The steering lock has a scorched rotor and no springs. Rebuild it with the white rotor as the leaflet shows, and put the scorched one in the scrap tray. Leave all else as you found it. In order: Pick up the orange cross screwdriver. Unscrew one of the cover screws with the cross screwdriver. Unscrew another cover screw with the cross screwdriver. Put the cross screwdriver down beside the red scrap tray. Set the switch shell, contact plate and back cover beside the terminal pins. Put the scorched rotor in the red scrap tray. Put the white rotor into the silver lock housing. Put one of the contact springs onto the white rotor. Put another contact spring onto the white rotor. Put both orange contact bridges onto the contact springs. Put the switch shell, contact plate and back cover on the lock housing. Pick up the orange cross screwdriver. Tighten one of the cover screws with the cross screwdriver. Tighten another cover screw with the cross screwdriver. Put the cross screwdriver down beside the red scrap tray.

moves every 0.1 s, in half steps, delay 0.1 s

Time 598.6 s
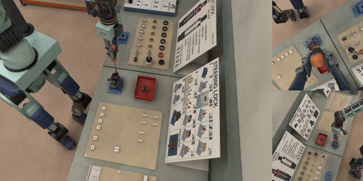C561 R479677401500600501555499584031e407562381

R503506497500616500500
R503506497500616500500
R503506497499618502500e505500510
R501506498499610502500
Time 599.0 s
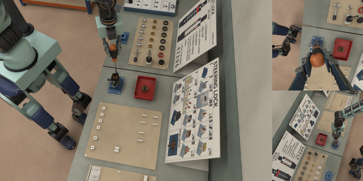C561 R480677400500600501599500513031e407561385

R500500497500568500500
R500492497498528499500
R500492500
R500496500500492500500
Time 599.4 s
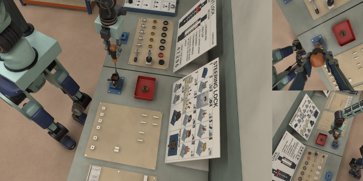C561 R480677400500600500592500461031e406561387

R500498500500452500500
R500498503500410500500
R499500504500388500500
R499500502500386500500
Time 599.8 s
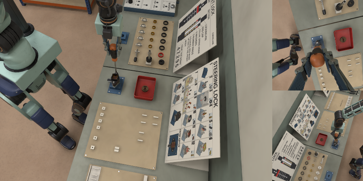C561 R480676400500600500600500496031e406561386

R497500500500386500500e503502479
R497500500500386500500
R498500499500388500500
R497500500502386501500
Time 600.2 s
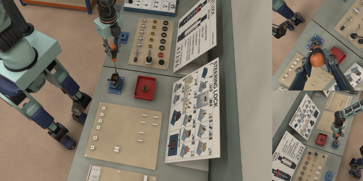C561 R479676400500600500568500573031e406561382

R496500499502386501500
R497500497500384500500
R498498499500386500500e501508469
R498500499500386500500
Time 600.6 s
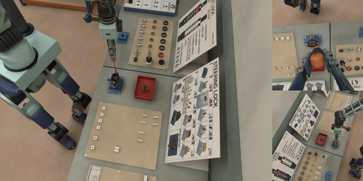C561 R479676400500600500487500599031e407562378

R500500497501386498500
R500500497501388498500
R500500497500388500500e509518453
R501500498500386500500
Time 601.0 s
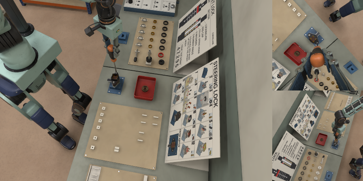C561 R479676400500600500416500555031e407564370

R503500497500384500500
R501500498500384500500
R501500498500386500500
R503500500501388498500e519540442
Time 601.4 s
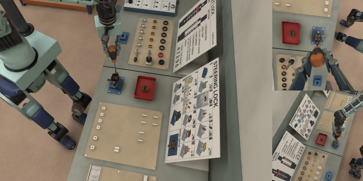C561 R479676399500600500404500471031e410570359

R503500500501386498500
R503500500500392500500
R502506501500434500500
R502514501500478500500
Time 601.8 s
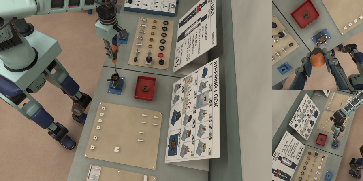C561 R479676399500600500458500409031e414579347

R500510500500496500500
hold
hold
hold
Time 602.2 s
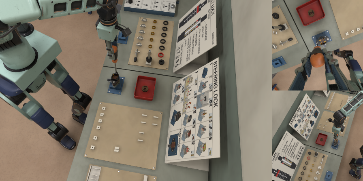C561 R480678399500600500468500405031e416580346

hold
hold
R498506499500550500500
R496506499500598500500
R496504499499616502500e481458552
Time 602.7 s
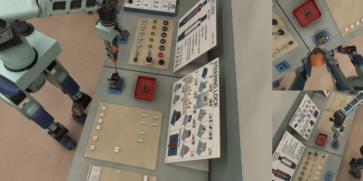C561 R480678399500600501446501416031e415579347

R497504500497618503500
R497506500499618502500
R497506500497618500500
R497504500497618500500e490472555
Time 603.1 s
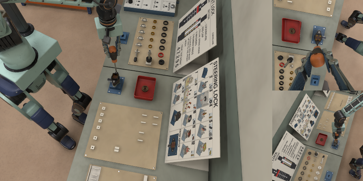C561 R479678400500600501401500486031e411570359

R499506502499618502500
R499506502499618502500
R500506500499618502500
R500506500499618502500
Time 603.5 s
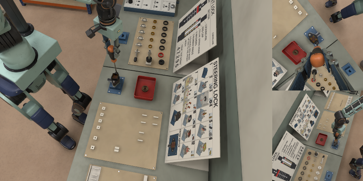C561 R479678400500600501426499567031e408565370

R500506500499618502500
R500506500497618500500
R500506500497618500500e500496524
R503506500499616502500
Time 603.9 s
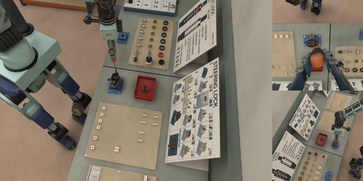C561 R479678401500600500503500600031e407562378

R504506498500618500500
R501506498499616502500
R501506498499618502500
R503506497499618502500
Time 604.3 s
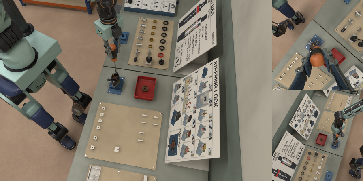C561 R480678401500600501578500562031e407562383

R503506497499618502500
R501506496497616500500
R501506496497608500500
R500500497500570500500
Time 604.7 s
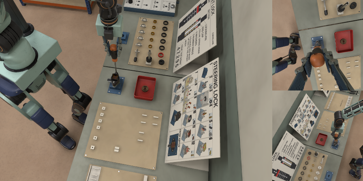C561 R480677400500600500598500481031e407561387

R500494497500526500500
R500492500
R500494500497494500500
R500498503498452499500
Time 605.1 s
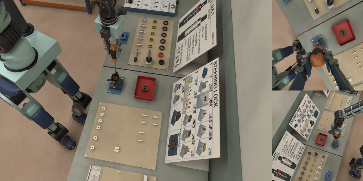C561 R480677400500600500592500462031e406561388

R500500503500408500500e500502482
R499498502500390500500
R497500500502388501500
R496500502502386501500
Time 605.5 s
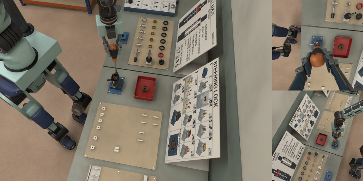C561 R480676400500600500596500528031e406561385

R497500500500386500500
R497500500500384500500
R497500500502386501500
R498500499502386501500
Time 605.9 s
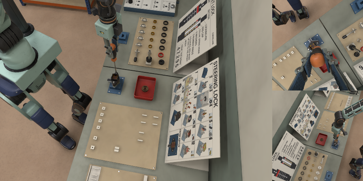C561 R479677401500600500541500591031e406561382

R498500499501386498500e501504472
R498498499501386498500
R498498496500386500500
R500500497500386500500
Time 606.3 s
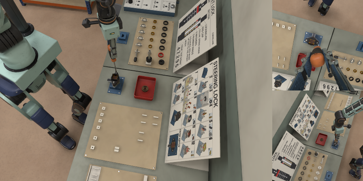C561 R479676400500600500456500590031e407562377

R500500497500386500500e506512463
R500500497500386500500
R500500497500384500500
R501500498501386498500e509522450
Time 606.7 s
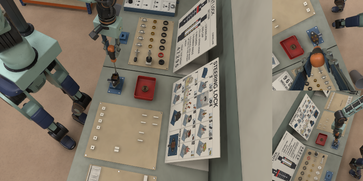C561 R479676399500600500403500525031e408565369

R501500498501386498500
R503500497500386500500
R503500500500384500500
R503500500500388500500
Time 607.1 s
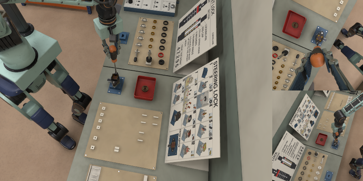C561 R479676399500600500418500442031e411570358

R503502500501394498500e520544446
R503508500501434498500
R500512500500478500500
R499508502
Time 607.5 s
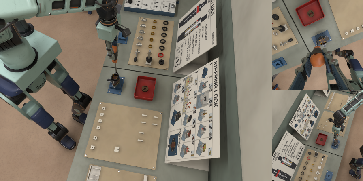C561 R480677399500600501467500405031e414578348

hold
hold
hold
R497506500500550500500
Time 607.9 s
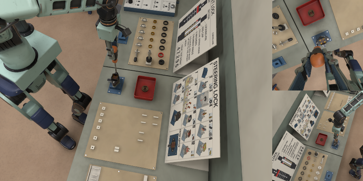C561 R480678399500600500468500405031e415579348

R497506500500598500500
R496504499499614502500
R496504499499616502500
R497504500499618502500e488468556
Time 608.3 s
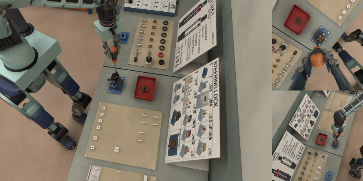C561 R479678399500600501416501446031e412572355

R497504500499616502500
R499506502499618502500
R499506502499620502500
R499504502499616502500
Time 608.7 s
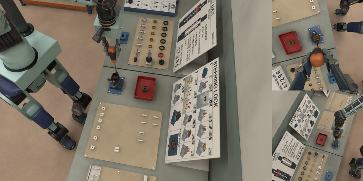C561 R479678400500600501405500530031e409566367

R497504500499616502500
R499506502499618502500e498492533
R500506503499618502500
R502506501499618502500
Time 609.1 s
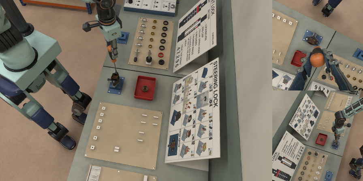C561 R479678400500600501461499592031e407563376

R503506500499618502500
R501506498499618502500
R501506498499616502500
R501506498499616502500
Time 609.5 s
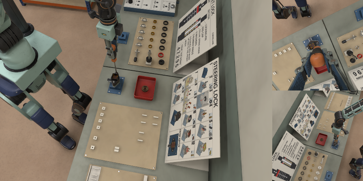C561 R479678401500600501545499589031e407562382

R503506500499618502500
R503506497499618502500e504500511
R503506497499616502500
R501506496499618502500
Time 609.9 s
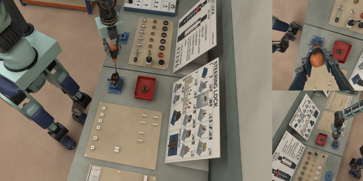C561 R480678401500600501597500523031e407561385

R500504497499610502500
R500498497497570500500
R500492497
R500492500500506500500
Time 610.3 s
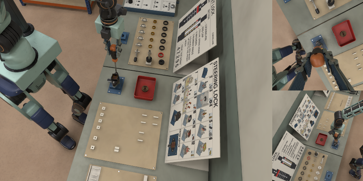C561 R480677400500600500593500462031e407561388

R500496500500494500500
R500498500500452500500
R499500502500408500500
R497500503501390498500
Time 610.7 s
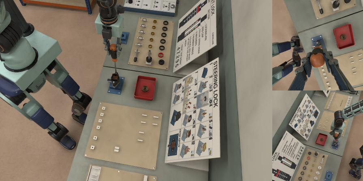C561 R480676400500600500599500486031e406561388

R499500502501388498500e500502482
R499498502500388500500
R497500500500384500500
R497500500500386500500
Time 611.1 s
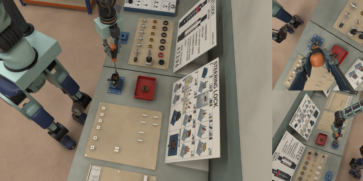C561 R480677401500600500576500565031e406561385

R497500500500384500500
R497500500500384500500
R497500497500386500500e501504474
R497498497500386500500
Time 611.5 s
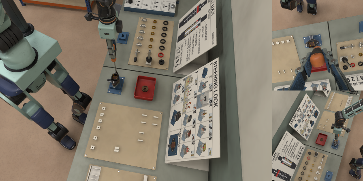C561 R479677400500600500499500600031e406561382

R498500496500386500500
R498500499500386500500
R500500497500386500500e506512463
R501500496500386500500
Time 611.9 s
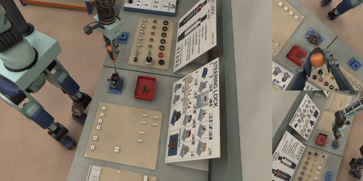C561 R479677400500600500423500564031e407563376

R503500497500384500500
R501500498500384500500
R501500498500386500500
R501500498500386500500e514528444
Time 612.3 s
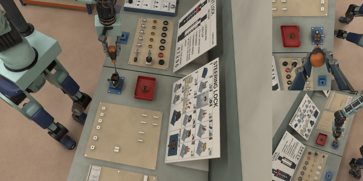C561 R479677399500600500402500482031e408566366

R503500500501386498500
R503500500501386498500
R503500500500394500500
R503506500500432500500
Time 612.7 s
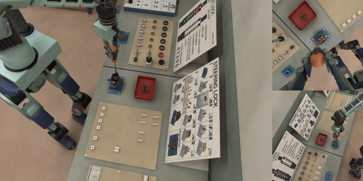C561 R479677399500600500449500414031e412573354

R502512501
R499510502
R500504500500500500500
R500504497
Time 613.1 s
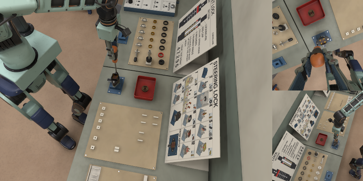C561 R480678399500600500468500405031e414576350

hold
hold
hold
R498506499499546502500
R498506499499590502500
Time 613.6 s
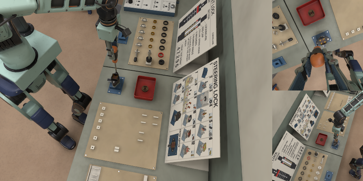C561 R480678399500600501468501405031e414577350

R496506499499608502500
R496506499497606500500
R496504499497608500500
R496506499499608502500e492478546
